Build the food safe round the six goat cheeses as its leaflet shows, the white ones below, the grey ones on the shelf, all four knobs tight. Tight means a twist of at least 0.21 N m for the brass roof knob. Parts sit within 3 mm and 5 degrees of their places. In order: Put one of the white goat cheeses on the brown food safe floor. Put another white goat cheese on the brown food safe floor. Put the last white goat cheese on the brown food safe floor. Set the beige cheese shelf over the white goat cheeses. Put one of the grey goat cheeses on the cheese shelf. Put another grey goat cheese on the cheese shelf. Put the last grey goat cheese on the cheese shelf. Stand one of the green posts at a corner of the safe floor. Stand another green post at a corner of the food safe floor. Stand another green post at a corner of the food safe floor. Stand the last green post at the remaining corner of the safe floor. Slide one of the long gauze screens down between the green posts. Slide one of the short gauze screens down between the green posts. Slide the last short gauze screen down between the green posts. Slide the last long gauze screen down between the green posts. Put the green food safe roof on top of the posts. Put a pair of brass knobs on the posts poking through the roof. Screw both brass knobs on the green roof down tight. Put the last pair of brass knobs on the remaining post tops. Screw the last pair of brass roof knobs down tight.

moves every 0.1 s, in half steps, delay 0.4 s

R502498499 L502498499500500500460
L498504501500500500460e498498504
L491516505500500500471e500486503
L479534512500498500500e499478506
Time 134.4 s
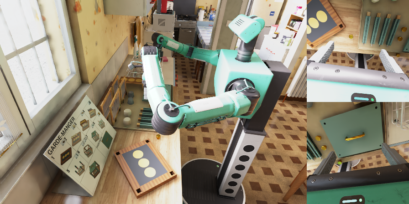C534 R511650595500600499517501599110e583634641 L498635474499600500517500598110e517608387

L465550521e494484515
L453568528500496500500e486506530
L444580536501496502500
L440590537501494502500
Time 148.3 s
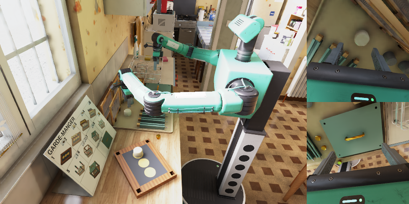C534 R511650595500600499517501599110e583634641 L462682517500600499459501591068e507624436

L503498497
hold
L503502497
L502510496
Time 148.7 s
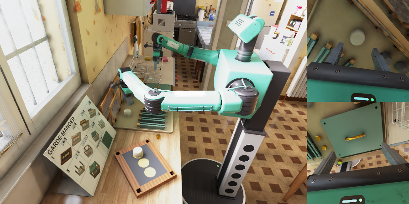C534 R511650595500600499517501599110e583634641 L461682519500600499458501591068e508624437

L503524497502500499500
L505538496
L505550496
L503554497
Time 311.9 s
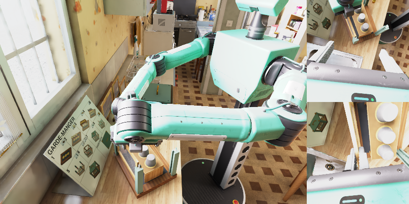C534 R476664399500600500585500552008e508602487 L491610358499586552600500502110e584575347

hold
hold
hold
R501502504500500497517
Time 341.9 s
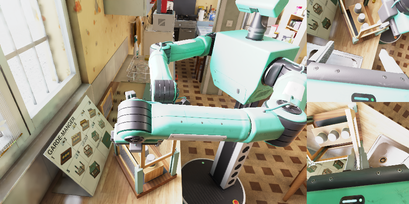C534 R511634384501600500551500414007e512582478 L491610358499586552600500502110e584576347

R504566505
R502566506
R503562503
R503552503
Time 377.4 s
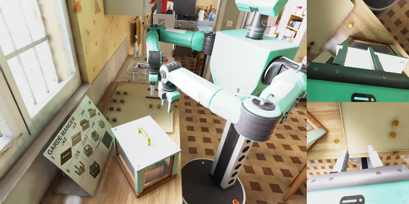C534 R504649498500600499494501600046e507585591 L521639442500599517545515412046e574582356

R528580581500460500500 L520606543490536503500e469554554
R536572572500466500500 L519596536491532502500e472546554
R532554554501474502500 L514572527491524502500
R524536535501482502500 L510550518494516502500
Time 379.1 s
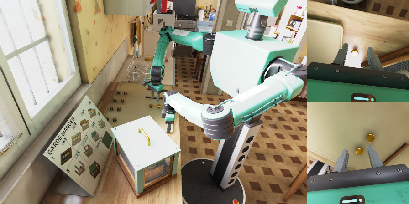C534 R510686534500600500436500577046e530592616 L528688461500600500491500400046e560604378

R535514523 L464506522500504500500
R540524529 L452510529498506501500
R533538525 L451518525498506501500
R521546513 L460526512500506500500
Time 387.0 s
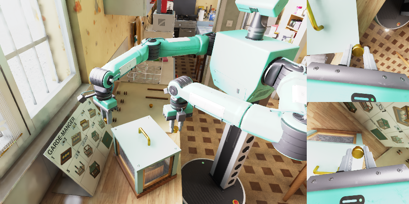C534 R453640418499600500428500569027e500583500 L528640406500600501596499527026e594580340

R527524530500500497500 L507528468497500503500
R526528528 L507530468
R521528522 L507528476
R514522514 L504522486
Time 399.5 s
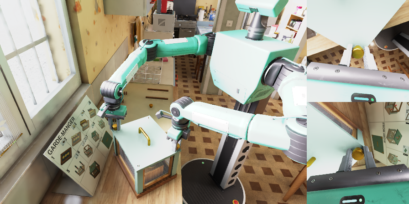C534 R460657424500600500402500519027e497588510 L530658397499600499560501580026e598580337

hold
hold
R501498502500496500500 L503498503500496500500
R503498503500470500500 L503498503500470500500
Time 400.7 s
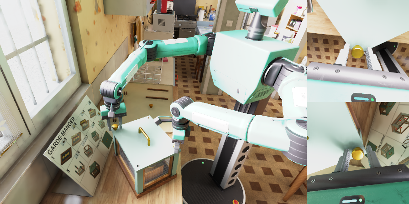C534 R460657424500600500408500460040e497588510 L530658397499600499505501600039e598582337

R503496503497378500500 L501496502501378502500
R501494502497378500500 L503496503500378500500
R503498503500380500500 L503498503500378500500e496506501
R503498503500380500500 L501498504501380502500
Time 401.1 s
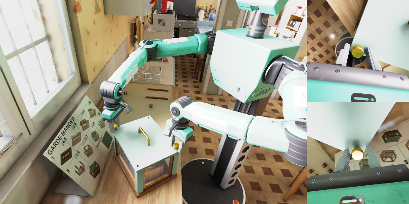C534 R460658424500600501473501404040e497589509 L530658397499600499426500567039e598582337

R503498503500380500500 L501500502500380503500
R503500503500378500500 L501500502500378500500e497506500
R503498503499378498500 L501498502500378500500
R503498503499378498500 L503498503500378500500
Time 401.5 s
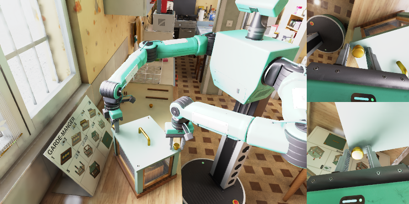C534 R460657424501600500558500418040e497589510 L530658397499600499401499484039e599584337

R501496504500380500500 L503498503500380500500e497502500
R503498503500378500500 L503498503498378501500
R501498502499378498500 L501496502498378501500
R501498502499380498500 L501498502501380502500
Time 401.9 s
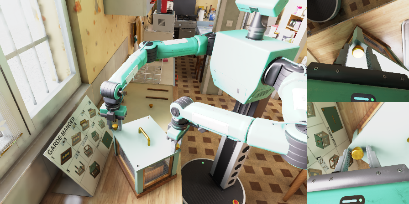C534 R460658424501600501600499504040e497590510 L530658397499600499460499408039e599585337

R503498503500378500500 L501498502501378502500e498506501
R503498503500380500500 L503500503500380500500
R503498503500376500500 L501498504500376500500
R501498504499378498500 L501498504500378500500
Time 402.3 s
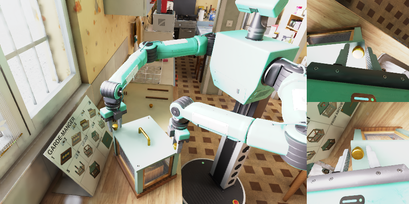C534 R460657424500600500560500580040e497591510 L530658397499600499546500411039e599586337

R501498502499382498500 L501498502500382500500e498506501
R501498502500398500500 L501498502500398500500
R504498502500422500461 L501498502500422500461
R504500505500454500500 L503500503500456500500
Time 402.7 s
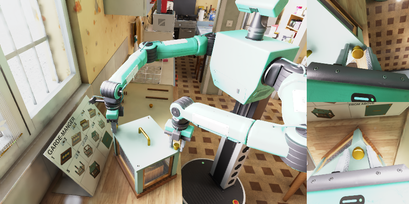C534 R460657424500600500486500599040e497591510 L530658397499600499595501469039e599587337

L501498502498484501500
hold
R501498502500506500500 L501498502500506500500
R501498502501530502500 L501498502500530500500
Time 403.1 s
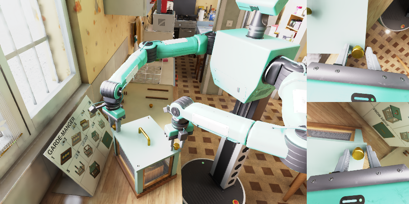C534 R460658424500600500420500560028e497590510 L530658397499600499589501545027e600588337

R503498503501560502500 L503498503500560500500e497492500
R503498503501590502500 L503498503500590500500
R501498504501610502500 L503498503500610500500
R501498504501618502500 L501498502500618500500
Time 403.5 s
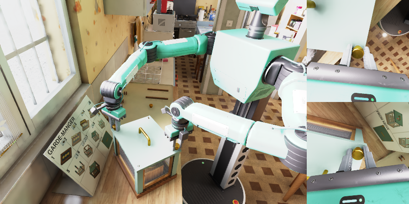C534 R460658424501600500419501559027e497590510 L530658397499600499589501547026e600589337

R501498504501620502500e504494492 L503498503500620500500e495494504
R503498503501622502500 L503498503498622501500
R503498503501622502500 L501498504498622501500
R503498503501622502500 L500498503500622500500e493492504
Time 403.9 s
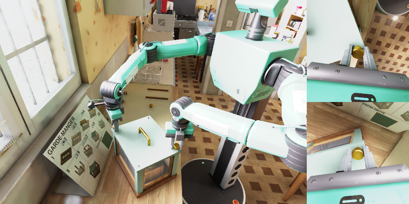C534 R460658424500600500467500594027e497591510 L530658397499600499599501488026e599587337

R503498503500622500500 L500498503500620500500
R503498503500622500500 L501498502500622500500
R503498503500620500500 L503498503500622500500
R503498503500622500500 L503498503500622500500e496496501
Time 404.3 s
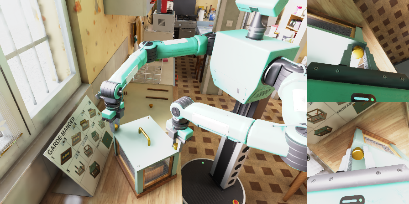C534 R460658424500600500561500579027e497590510 L530658397499600499544499410026e599585337

R503498503500622500500 L503498503500622500500
R503498503500624500500 L503498503499624498500
R503498503500622500500 L503498503499622498500
R503498503500622500500e504504492 L501498502499622498500e494494502
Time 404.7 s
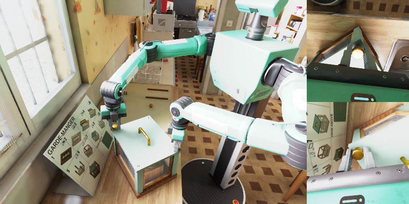C534 R460658424500600500599500514027e497590510 L530658397499600499469499405026e599585337

R503498503500622500500 L501498502500622500500
R503498503500622500500e504494492 L503498503500622500500
R501498502500622500500 L503498503499620498500
R501498502500622500500e503498487 L503498503499620498500e493494504
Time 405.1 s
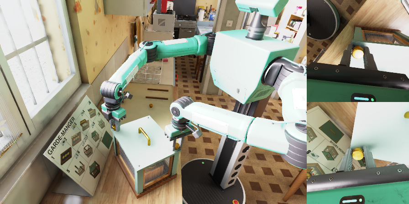C534 R460658424500600500565500424027e497590510 L530658397499600499403498475026e599584337

R501498502500622500500 L501498502499622498500
R503498503498620501500 L501498502499622498500
R503498503498620501500 L501498502499620498500
R501498502501620502500 L503498503500620500500
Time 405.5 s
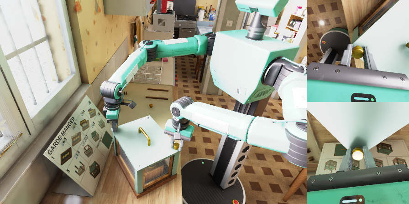C534 R460658424501600500481501402027e497588510 L530658397498600499420499559026e598583337

R501498502501618502500 L503498503500620500500e495490504
R503498503500602500500 L503498503500602500500
R501498504498580501500 L503498503499580498500
R501498504500546500500 L501498502499546498500
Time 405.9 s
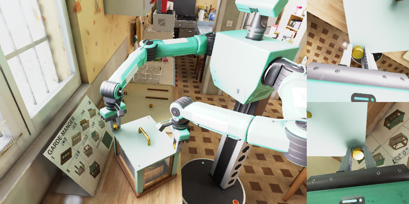C534 R460658424500600500412500452027e497588510 L530658397499600499495501600026e599583337

L501498502500516500500
hold
hold
R501498502500500500515 L503498503500500500514
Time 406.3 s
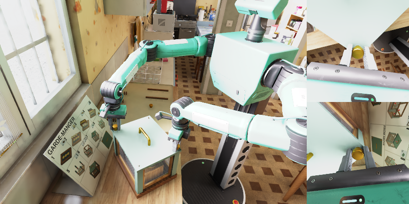C534 R460658424500600500401500517027e497589510 L530658397499600499559501581026e598581337

R501498502500500500513 L503498503500500500513
R503498503
L501498502
R503498503500494500500 L501498502498494501500
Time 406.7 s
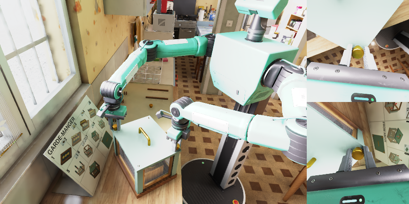C534 R460658424500600500402500520027e497589510 L530658397499600499561501579026e598581337

R501498502500470500500 L501498502498470501500
R503498503500440500500 L501498502500442500500
R503498503500412500500 L501498502500412500500
R503498503498390501500 L503498503501390502500e498500501
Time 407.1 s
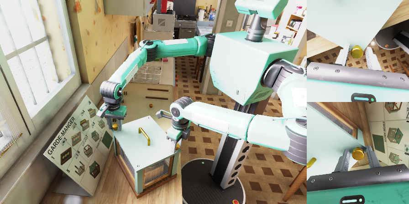C534 R460658424500600500402500520040e497589510 L530658397499600499561501579039e598581337

R501498502498382501500 L503498503501380502500
R501498504500378500500 L501498502500378500500
R503496503500378500500 L501498502500378500500
R503498503500378500500 L503500503501378502500
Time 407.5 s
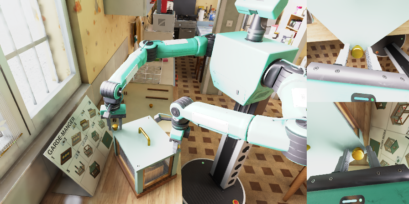C534 R460658424501600500404501471040e496589510 L530658397499600499516501599039e598582337

R501498502500378500500 L503498503501378502500e498502501
R501498502499378498500 L501498502500378500500
R503498503499380498500e504498492 L500498503500380500500
R503498503500378500500 L501498504500378500500
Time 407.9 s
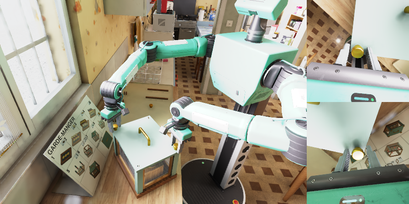C534 R460658424500600500453500412040e496590510 L530658397499600499442500581039e598582337

R503498503500378500500 L503498503501378502500
R504502502500376500500 L504500502501376502500
R501498502499378498500 L503498500498378501500
R503498503499380498500 L501498502500380500500
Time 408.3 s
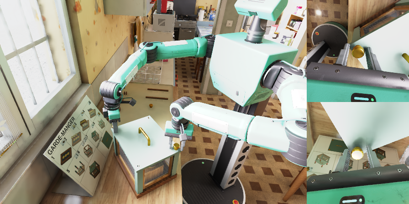C534 R460657424501600500548500412040e497590510 L530658397499600499400499496039e598582337

R501498504500378500500 L500498503500378500500e497502503
R501498504498380501500e502506493 L501498504500380500500
R503496503499380498500 L501496504498380501500e494502502
R501494502499380498500 L503496503498378501500
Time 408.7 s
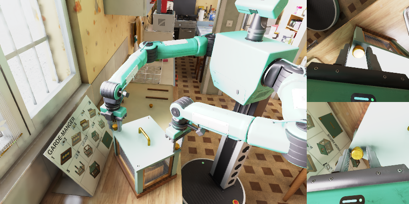C534 R460658424501600501599499483040e497591510 L530658397499600499441499419039e599584337

R504502502500378500500 L504504502500378500500
R501498502500378500500 L500498500501380502500e500506503
R503496503500378500500 L500498500501380502500
R503498503499380498500 L503496503500380500500
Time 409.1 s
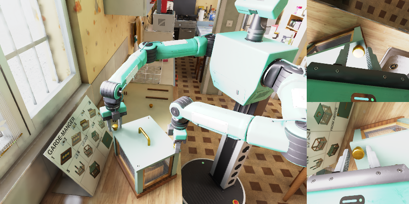C534 R460657424500600500576500565040e497590510 L530658397499600499525499403039e599584337

R500494503499380498500 L501496504500378500500e494502502
R503500503500382500500 L503500503500382500500
R503498503500398500500 L503500503500398500500
R503502503500422500461 L504500502500422500461
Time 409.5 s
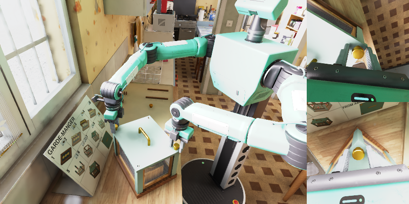C534 R460658424500600500497500600040e496592511 L530658397499600500591501459039e599585337

R501498502500456500500 L501496502500456500500
R503498503500484500500 L501498502500484500500
hold
R503498503500504500500 L503498503498504501500
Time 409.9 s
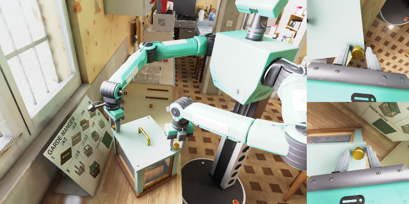C534 R460658424500600500427500568040e497592510 L530658397499600499593501536039e599586337

R503498503500530500500 L503498503498530501500e494494502
R503498503500560500500 L501498502500560500500
R503498503500590500500 L501498502500590500500
R503498503501610502500 L501498502500610500500
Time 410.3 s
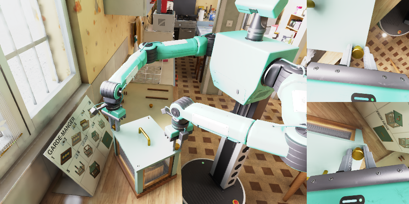C534 R460658424500600500419500558027e497592510 L530658397499600500588501548026e599587337

R503498503501620502500e502502490 L501498502498620501500e494494502
R503498503501622502500 L500498503498622501500
R503498503500622500500 L501498504500622500500
R503498503500624500500 L500498503500624500500
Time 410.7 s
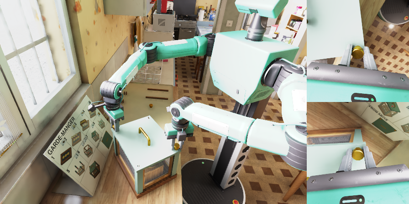C534 R460658424500600500447500585027e497592510 L530658397499600500599501510026e599586337

R503498503500622500500e504504492 L501498502500622500500e497496503
R503498503500622500500 L503498503500622500500
R503498503500622500500 L503498503500622500500
R503498503500620500500e502506490 L503498503500620500500e497498503
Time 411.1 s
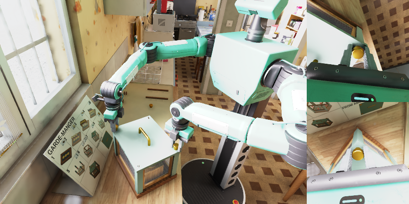C534 R460658424500600500542500591027e497591510 L530658397499600499563500422026e599585337

R503498503500624500500 L501498502500624500500
R503498503500622500500 L503498503500622500500
R501498502500620500500e504498486 L503498503500620500500e498500504
R501498502500622500500 L503498503500622500500
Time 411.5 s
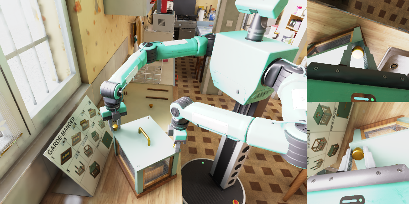C534 R460658424500600500593500536027e497591510 L530658397499600499491499400026e599584337

R503498503500624500500 L503498503499624498500e494496502
R503498503500622500500 L501498502499620498500
R503498503500620500500 L501498502499620498500
R503498503501620502500 L503498503499620498500
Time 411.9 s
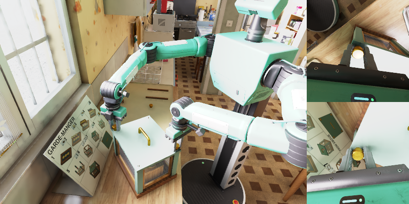C534 R460658424500600500580500440027e497591510 L530658397499600499411498454026e599583337

R501498502500622500500 L503498503499622498500e495496504
R501498502500622500500 L503498503499622498500
R503498503501622502500 L503498503499622498500
R501498504501622502500 L501498502499622498500e494498502
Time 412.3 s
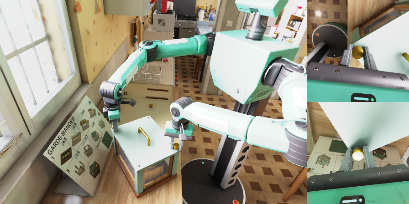C534 R460658424501600500504500400027e497589510 L530658397498600499408499540026e599583337

R503498503500622500500 L501498502499622498500
R503498503500616500500 L501498502500618500500
R503498503500600500500 L503498503500602500500
R503498503500580500500 L503498503500578500500e495494504
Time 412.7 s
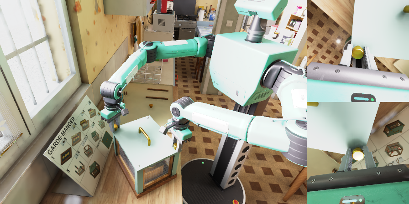C534 R460658424500600500425500434027e497590510 L530658397499600499474501597026e599582337

R503498503500546500500e502500490 L503498503500544500500
R503498503500516500500 L501498502500516500500e495498504
hold
hold
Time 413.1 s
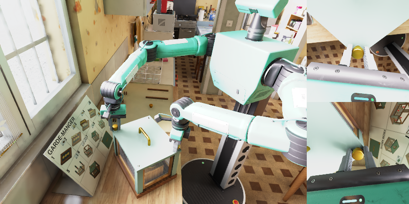C534 R460658424500600500400500500027e497589510 L530658397499600500544501590026e599582337

R503498503500500500515 L503498503498500501514
R503498503500500500513 L503498503498500501513
hold
L501498502
